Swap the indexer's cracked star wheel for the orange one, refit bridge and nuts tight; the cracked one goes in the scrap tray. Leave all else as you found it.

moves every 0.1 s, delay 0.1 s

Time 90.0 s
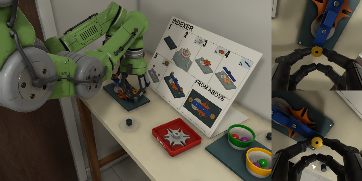C534 R496628433496600494585501447020t518483647i518519646m482506642r482494642e466569367 L473628471491599509426500433020t518518646i518482646m482494642r482506642e415584426

R495500506500558500500 L507500501500557500500
R496500506500557500500 L507499500500557500500
R498500507500557500500 L507499498500557500500
R499500507500557500500 L506500497500557499500
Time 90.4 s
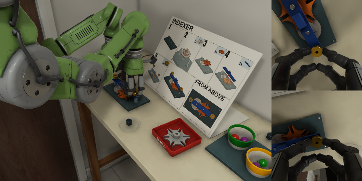C534 R494628437493600500507500400020t518483647i518519646m482506642r482494642e466572367 L478628472502599513402499520020t518518646i518482646m482494642r482506642e412584424

R501500506500557500500 L506500496500556499500
R502500506500557500500 L505500494500557500500
R504500505500557500500 L504499493500557500500
R506500504500558500500 L503500493500557500500
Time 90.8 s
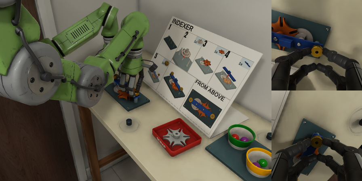C534 R495628439495600505439500421020t518483647i518518646m482506642r482494642e466575367 L481628470510599508441500581020t518518646i518482646m482494642r482506642e411584424

R506500502500557500500 L501500492500557500500
R506501501500557500500 L500499492500557500500
R506501500500558500500 L498499492500557500500
R506501498500558500500 L496500492500557499500
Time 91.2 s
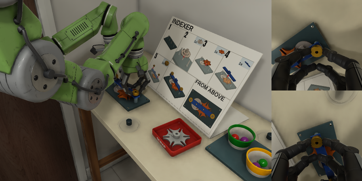C534 R498628440500600507400501492020t518483647i518518646m482506642r482494642e466577367 L482628466512599497519500598020t518517646i518482646m482494642r482506642e411582425

R506501497500557500500 L495500493500557499500
R505501495500557500500 L494499494501557500500
R504500494500557500500 L493499495501557500500
R503500493500557500500 L492500496500558500500
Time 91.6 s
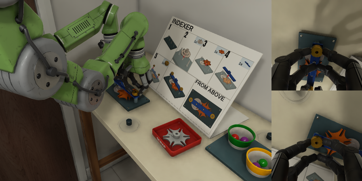C534 R501628439506600505428501569020t518483647i518518646m482506642r482494642e466577367 L480628463507599489586500551020t518518646i518482646m482494642r482506642e413579427

R502500492500557500500 L491499498500557500500
R500500492500557500500 L491499500500557500500
R499500492500557500500t501513495i499483494 L492499502500557500500
R498500492500557500500 L492499503500557500500
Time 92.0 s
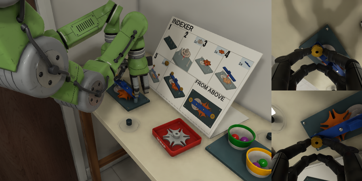C534 R502628436507600499502501600020t518483647i518518646m482506642r482494642e466578367 L476628462496599487596500471020t518518646i518482646m482494642r482506642e415575428

R496500492500558500500 L494499505500557500500
R494501493500557500500 L495500506500557500500
R493501494500557500500 L496499506500557500500
R493500495500554500500 L497499507500554500500e499487497
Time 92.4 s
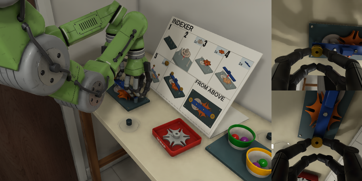C534 R500629433504600494582501557020t518483647i518519646m482506642r482494642e466578368 L472628465488599495533500406020t518518646i518482646m482494642r482506642e416570427

R496500498500534500500 L499500504500534500500e499490498
R498500499500512500500
R499500500500502500500 L500499500500502499500
R500500500
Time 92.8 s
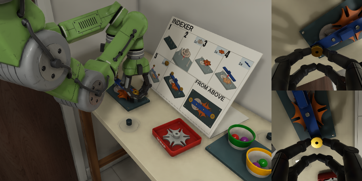C534 R499628432501600493596501530020t519483647i518519646m482506642r482494642e466578368 L472628467487599499503500400020t518518646i518482646m482494642r482506642e416568427

hold
Rt500510496i499487495m500496498r500504498 Lt500491497i500512496m500503499r500497499
R500499500500498499500t500503499i500495499m500499500r500501500 L500499499500498500500t500497499i500504499m500501500r500499500
R501499500500493499500t500499500i500501500m500501500r500499500 L500499498500493500500t500501500i500499500m500499500r500501500
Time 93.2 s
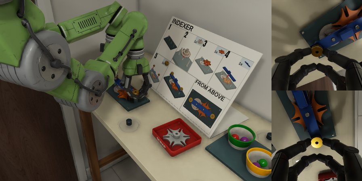C534 R499628432502600493595501530020t518482647i518519646m482507642r482494642e466578368 L472628467487599499504499400021t518518646i518482646m482493642r482507642e416568427

R502499501500480500500t500499500m500501500r500499500 L500499497500480500500t500501500i500499500m500499500r500501500
R503499502500465500500t500499500i500502500m500502500r500498500 L501499495500466500500t500502500i500498500m500498500r500502500
R505499504500452500500t500498500i500502500m500503500r500497500 L502500493500452500500t500502500i500498500m500497500r500503500
R505500505500444500500t500495500i500506500m500509501r500491501 L503500492500444500500t500505500i500494500m500491501r500509501
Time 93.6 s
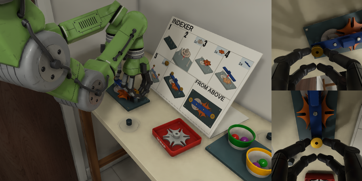C534 R501628434505600494572501570025t518480647i518521646m482509643r482492642e466578368 L473628465489599493548499412026t518521646i518479646m482491643r482509642e416569427

R504500506500440500500t500493499i500506500m500513502r500487502 L505499493500440500500m500487503r500512503
R502499506500440500500t500495499i500503500m500512503r500487503 L506499494500440500500t500503500i500497500m500488503r500512503
R500498507500440500500t500498500m500509503r500491503 L507499496500439500500m500491503r500509503
R498499507500440500500t500501500r500494502 L507500497500440500500m500495501r500506501
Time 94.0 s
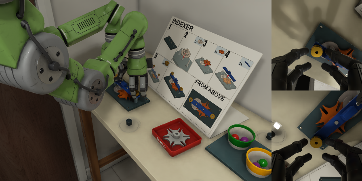C534 R502628437507600500492501600036t518473646i518526646m482522645r482478645e466577367 L476628462498599487598500481035t518525646i518475646m482478646r482521645e415574428

R496500506501439500500m500503501 L507500499500439500500m500497501r500504501
R495500506501440500500 L507499502500440500500i500499500
R494499505500440500500 L506499503500440500500
R492499503500440500500m500501500 L505499505500439500500m500499500
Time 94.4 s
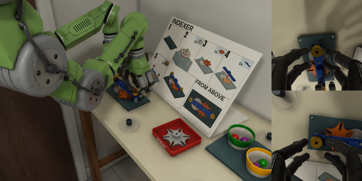C534 R500628440504600506412501548035t518475646i518526646m482525646r482475646e466576367 L480628464509599491570500572035t518525646i518474646m482475647r482525646e412579426

R492499501500439500500 L503499506500439500500
R491499499500439500500 L502500506500440500500
R491499498501439500500 L501500506500439500500
R492499496501440500500 L499500506500439500500
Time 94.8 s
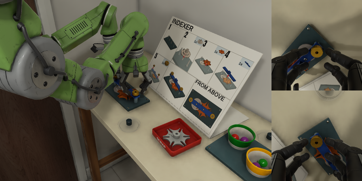C534 R497628440499600507404501472035t518475646i518526646m482525646r482475646e466575366 L482628467513599500499500600036t518525646i518474646m482475646r482525646e410582424

R493499494500440500500 L497499506500439500500
R494499493500440500500 L497499506500440500500
R495500492500440500500 L495499505500440500500
R497500491500439500500 L493500504500439500500
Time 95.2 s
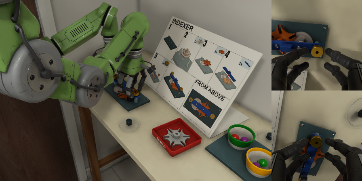C534 R495628438493600504460501408035t518475646i518526646m482525646r482475646e466573367 L480628471508599510422500563036t518525646i518474646m482475646r482525646e411583424

R498500491500439500500 L492500502500439500500
R500500491500440500500 L492499500501440500500
R502499492500440500500 L492499498500440500500
R504499492500439500500 L492499497500440500500
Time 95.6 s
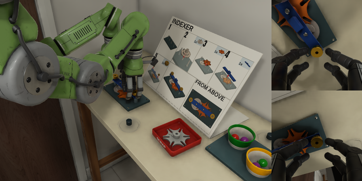C534 R495628435493600497546501411035t518475646i518526646m482525646r482475646e466571367 L476628472498599513402500479036t518525646i518474646m482475646r482525646e413583424

R505499493500439500500 L492500495500440501500
R507499494500440500500 L493500494500440501500
R507499496500440500500 L495499493500440500500
R507499497500443500500 L496499493500443500500
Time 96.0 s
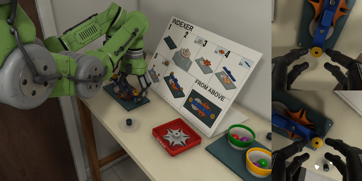C534 R497628433498600493598501480035t518475646i518526646m482525646r482475646e466567367 L473629469488599506454500411036t518525646i518474646m482475646r482525646e416582426

R504499498500464500500 L498499495500464500500
R501500499500487500500 L499499497500487500500
hold
R500499499
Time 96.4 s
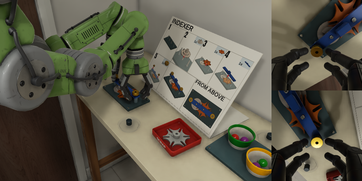C534 R498628432500600492599501512035t518475646i518526646m482525646r482475646e466566367 L472629468487599502485500401036t518525646i518474646m482475646r482525646e417582427

Rt500502500i500498500m500498500r500502500 L499500500t500498500i500502500m500503500r500498500
Rt500508500i500492500m500492500r500508500 Lt500492500i500508500m500508500r500492500
R499499499500501500500t500501500i500498500m500498500r500501500 L499500500500501500500t500497500i500502500m500502500r500499500
R499499499500503500500t500506499i500491498m500491498r500509498 L500499499500503500500t500495498i500507498m500507498r500493498
R498499499500507500500t500503500i500497500m500497500r500503500 L500499500500507500500t500490496i500514495m500514495r500486495
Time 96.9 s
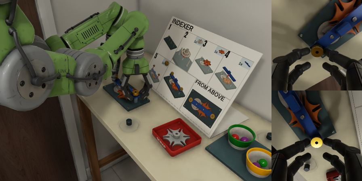C534 R498628432500600492599501510027t518479646i518521646m482521646r482479646e466566367 L472629468487599502484499401027t518521647i518478646m482479646r482521646e417582427

R497500499500519500500t500504500i500500501m500496500r500504500 L500499501500519500500t500485495i500521492m500522492r500478492
R495500500500532500500t500498500i500502500m500498501r500502501 L501499503500533500500i500519493m500517493
R493500500500546499500t500504498i500492497m500494498r500506498 L502499504500546499500t500486495i500519493m500510496
R492499502500555499500t500510496i500483494m500487495r500513495 L504498504500555499500t500486495i500520493
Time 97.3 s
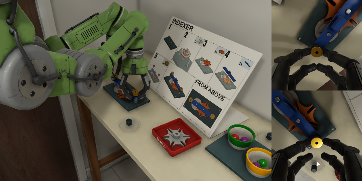C534 R497628433497600493597501476025t518480646i518521646m482516646r482484646e466568367 L473629469488599506450499413020t518518646i518482645m482494641r482506641e416583426

R493499504500559500500t500516494i500477491m500481491r500519491 L505498504501559500500
R494499505500561500500r500514494 L506499503501560500500
R495499506500561500500t500515495m500491496 L507499501500561500500
R497499506501560500500i500479492 L507499499500561500500
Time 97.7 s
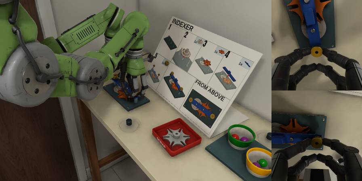C534 R495628435493600496544500410020t518482646i518518646m482506642r482494642e466571367 L476629472497599513402500481020t518517646i518482646m482494641r482506641e413583424

R498499507501560500500 L507499497500560500500
R500499507500561500500 L506499496500560500500
R501498507500561500500 L505499494500560500500
R503499506500561500500 L504499493500561500500
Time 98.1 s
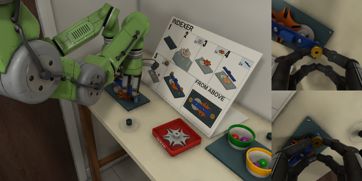C534 R495628438493600503459500409020t518483646i518519646m482506642r482494642e466574367 L480629471508599510423499564020t518517646i518482646m482494641r482506641e410583423

R504499505500561500500 L503499492500561500500
R506499503500561500500 L501498491500561500500
R506499502500561500500 L499499491500561500500
R506499501500561500500 L497500491499561500500
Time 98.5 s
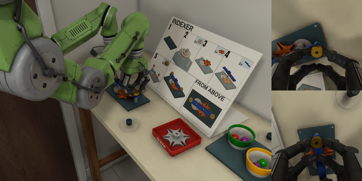C534 R498628440498600507403500475020t518482646i518518646m482506642r482494642e466576366 L482629467513599500502499600020t518518646i518482646m482494641r482506641e410582424

R507499499500561499500 L495499492500560500500
R507499497500561499500 L494499493500560500500
R506499495500560500500 L493499494500561500500
R505499494500561500500 L492499496500561500500
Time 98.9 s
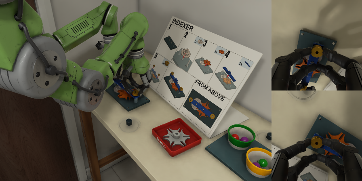C534 R501628439505600506419501559020t518482647i518518646m482506642r482494642e465577366 L480629463508599490578500562020t518518646i518482646m482494641r482506641e412579426

R504499492500561500500 L492499497500561500500
R503499491500560500500 L492499499500560500500
R501499491500561500500 L492499501500561500500
R499499491500561500500 L492499502500561500500
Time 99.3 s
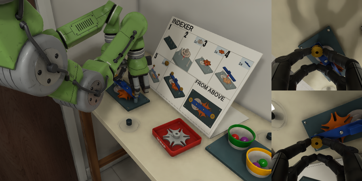C534 R502629436507600500495500600019t518483646i518518646m482506642r482494642e466577367 L476629463498599487598500478020t518518646i518482646m482494641r482506641e415574428

R498499491500561500500 L492499503501561500500
R496499492500561500500 L494499505501561500500
R494499493500560500500 L496499506500560500500
R494499494500556500500 L497500506500557500500
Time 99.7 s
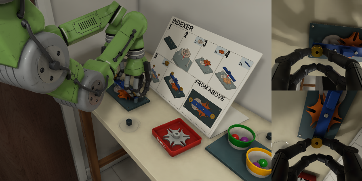C534 R500628433504600494574501567020t518483646i518518646m482506642r482494642e466578367 L473629465488599494545500411020t518518646i518482646m482494641r482506641e416569427

R496499496499536500500 L498499504500536500500
R498499497500514500500 L499499501500514500500
hold
R500499498500500500500
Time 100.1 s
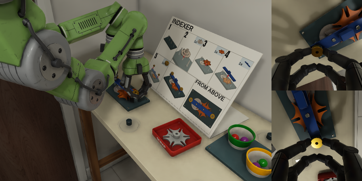C534 R499628433502600493596501529020t519483646i518518646m482506642r482494642e466578368 L472629467487599499502499400020t518518646i518483646m482494641r482506641e416568427

hold
hold
R500499499500500500500
hold
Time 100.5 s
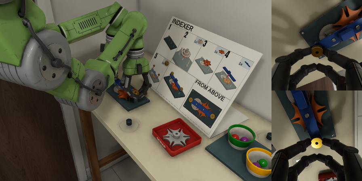C534 R499629433501600492596501529020t519483646i518518646m482506642r482494642e466578368 L472629467487599499503499400020t518518646i518483646m482494641r482506641e416568427

hold
hold
R500499499500500500500
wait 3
Ri500480492 Li501518492r500493497
R500499498500497500500t500507497i500490497m500496498r500504498 L499499498500498500500t500493498i500509497m500503499r500497499
R501499498501492500500t500499500i500500501m500500501r500500501 L499499498500493500500t500501500i500500501m500500501r500500501
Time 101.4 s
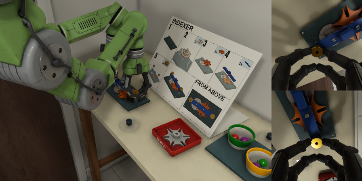C534 R499628433501600492596501529020t518483647i518518646m482506642r482494642e466577368 L472629467487599499503499400020t518518646i518482646m482494641r482506641e416568427

R503499499501479500500i500501500m500501500r500499500 L500499496501480500500i500499500m500499500r500501500
R504499500500465500500t500499500i500501500m500502500r500498500 L500499494501466500500t500501500i500499500m500498500r500502500
R504499502500453500500t500499499i500502499m500502499r500498499 L502500493500452500500t500501499i500498499m500498499r500502499
R504500505500444500500t500497500i500503500m500503500r500497500 L503500493500444500500t500503500i500497500m500497500r500503500
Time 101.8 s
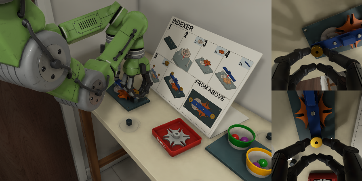C534 R501628433504600493578501562024t519480647i518520647m482508643r482492642e466577368 L472629465488599495539500408025t518520647i518480646m482492642r482508642e416570427

R504500507500440500500t500494500i500507499m500512502r500488502 L505499494500440500500t500506500i500494500m500489502r500511502
R502499508500440500500i500506500m500514503r500486503 L505499495500440500500t500504501m500487504r500513504
R500498508501440500500t500497500i500503500m500513503r500487503 L507499496500439500500t500502500i500497500m500487504r500512504
R498499507501440500500m500508502r500492502 L507499497500439500500r500508502
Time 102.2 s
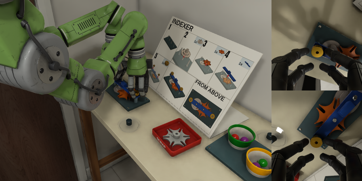C534 R502628437507600500492501600036t519474647i518526646m482521645r482479645e466577367 L476629463497599487598500481035t518525647i518475646m482480645r482520645e415574427

R496499506500439500500i500499500 L507499499500440500500m500495501r500505501
R495499505500439500500m500502501r500498501 L506499501500440500500
R493499505501439500500 L506500503500439500500
R492500503500440500500 L506499505501439500500
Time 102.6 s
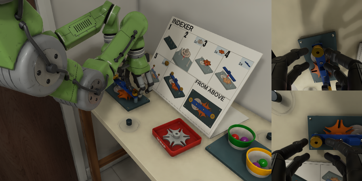C534 R501628439505600505424500565035t519474647i518526646m482525646r482475646e466576367 L479629463507599489583500555035t518525646i518475646m482475646r482525646e412579426

R492500501500440500500 L504499505501440500500
R492499499500440500500 L502500506500440500500
R491500497501440500500 L501500506500439500500
R491500496500439500500 L500499507500439500500
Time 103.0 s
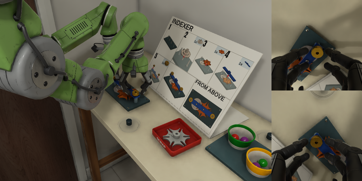C534 R498628440499600507401501483035t519474647i518526646m482525647r482475646e466575366 L481629467512599499511500599035t518525646i518475646m482475646r482525646e410582424

R492500494500439500500 L497499507500439500500
R494499494500440500500 L496499506501440500500
R495499492500440500500 L495499504501439500500
R496499492500439500500 L494499503500439500500
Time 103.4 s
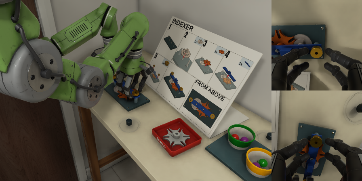C534 R495629439494600504451500413035t519474647i518526646m482525647r482475646e466573367 L480629470509599509429500571035t518525646i518475646m482475646r482525646e410583423

R498499491500439500500 L492499502500440500500
R500499490500439500500 L491499501500440500500
R502499491500440500500 L492500499500439500500
R504499492500440500500 L493499497500439500500
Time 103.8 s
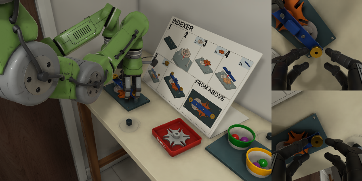C534 R494628435493600498536500407035t519474647i518526646m482525647r482475646e466571367 L476629472499599513400500490035t518525646i518475646m482475646r482525646e413583424

R506499493500439500500 L494500495500439500500
R507500494500439500500 L494500494500440500500
R507500496500439500500 L495499493500440500500
R507499498500444500500 L495499492500444500500
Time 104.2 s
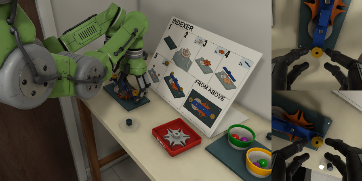C534 R497629433497600493595501469035t519474647i518526646m482525647r482475646e466568367 L473629469489599507445500416035t518525646i518475646m482475646r482525646e416583426

R504499499499464500500 L497499495500464501500
L498499497
R499499499500498500500
L500499499
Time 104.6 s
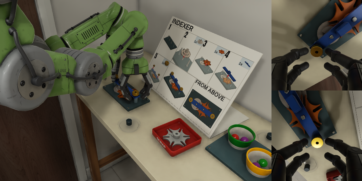C534 R498628433500600492599501512035t519474647i518526646m482525647r482475646e466566367 L472629468487599501485499401035t518525646i518475646m482475646r482525646e417582427

Rt500503500i500498500m500497500r500502500 Lt500498500i500502500m500502500r500498500
R500499499t500508500i500492500m500492500r500508500 Lt500492500i500508500m500508500r500493500
R500499499500502500500t500501500i500498500m500498500r500502500 L499499500500501499500t500499500i500501500m500501500r500499500
R500500499500504500500t500506498i500491497m500491497r500509497 L499499500500503499500t500494498i500509498m500509498r500492498
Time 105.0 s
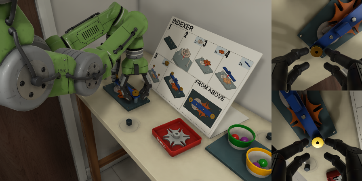C534 R498628432500600492599501512027t519479647i518522647m482521647r482479647e466566367 L472629468487599501484499401026t518521646i518478646m482479646r482522646e417582427

R499500499500507500500t500504500i500501500m500496500r500503500 L500499500500507500500t500497500i500503500m500503500r500497500
R497499499501518500500i500501501r500503501 L501499501501519500500i500503501m500504501r500497501
R495499499501532500500t500498501i500502501m500498502r500502502 L501499503500533500500t500502501i500498501m500502501r500498501
R493499500500546500500t500503499i500495499m500497499r500503499 L502500504500546500500t500499500i500502500m500501500r500500501
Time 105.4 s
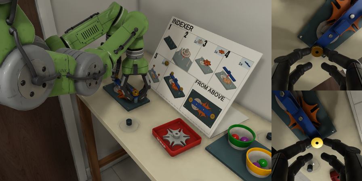C534 R497628433498600493600501492024t519482647i518522647m482517646r482483646e466567367 L472629469488599504465500406024t518520647i518480647m482483647r482518646e416582426

R493500502500555500500t500509496i500486495m500489495r500511495 L504500505500555500500t500493498i500510496m500508497r500492497
R493500504500559500500t500516494i500477492m500480491r500519491 L506499504500559500500t500487495i500519493m500515493r500485494
R494499505500561500500t500515494i500479492r500517492 L506499503500560500500t500485494i500522491m500518492r500481492
R495499506500561500500r500511495 L507499501500560499500r500487494
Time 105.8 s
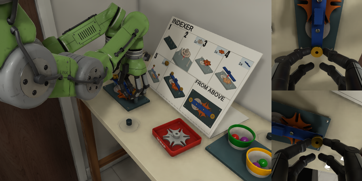C534 R495629434494600496563501423020t518483646i518519646m482505642r482494642e466570367 L475629471494599511408499460021t518518646i518481646m482493642r482508643e414583425

R497499507500561500500t500515494m500491496r500510496 L507499500500561499500t500485494i500522491m500510496r500490496
R499499507500561500500 L507498498501561500500r500491496
R501500507500561500500 L506498496501560500500m500509496
R503500507500561500500 L505499495500560500500
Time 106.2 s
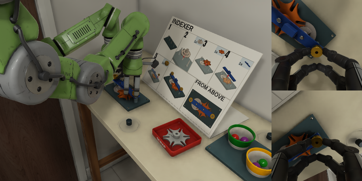C534 R494629438492600502480500402019t518483646i518519646m482505642r482494642e466573367 L479629472505599512411499546020t519517646i518482646m482495642r482506642e411583423

R504499506500561500500 L504499494500561500500
R506499504500560500500 L503499492500561500500
R506499503500560500500 L501499492500560500500
R507499501500561500500 L499499491500560500500
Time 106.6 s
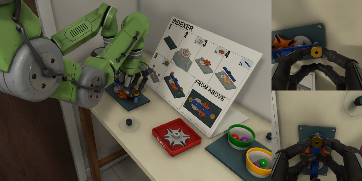C534 R497629440497600507411500454019t518483646i518519646m482505642r482494642e466575367 L482629468512599503480500598020t519517646i518482646m482495642r482506642e410582424

R507499499500561500500 L498498491500560500500
R506499497500561500500 L496498492500561500500
R506499495500560500500 L494498492500561500500
R505499494500561500500 L492498493500561500500
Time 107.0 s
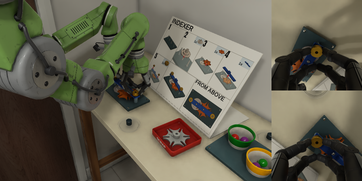C534 R500629440503600507408500540019t518483646i518519646m482505642r482494642e465577366 L481629464510599492563500578020t519517646i518482646m482495642r482506642e412580426

R505499493499561500500 L491498495500561500500
R503499492499561500500 L491498497500561500500
R502499491500561500500 L491499499500560500500
R500499490500561500500 L491499501501560500500
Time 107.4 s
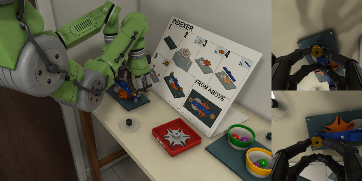C534 R502629437507600501484501599019t518483646i518519646m482505642r482494642e466577367 L477629462499599486599499489020t519518646i518482646m482495642r482506642e414575428

R498499491500561500500 L491498502501561500500
R496499492500561500500 L492499504501561500500
R495499492500560500500 L494499505500560500500
R494499494500560500500 L496499506500561500500
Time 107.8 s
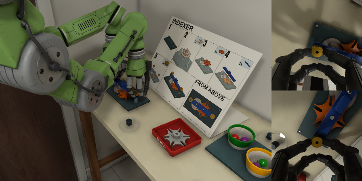C534 R501629434505600495558501582019t518483646i518519646m482505642r482494642e466578367 L473629464490599492564500423020t519518646i518483646m482495642r482506642e416570427

R493499495500557500500 L496499506500557500500
R495499497500536500500 L498499503500536500500
R498499498500514500500 L499499501500514500500
R500499499
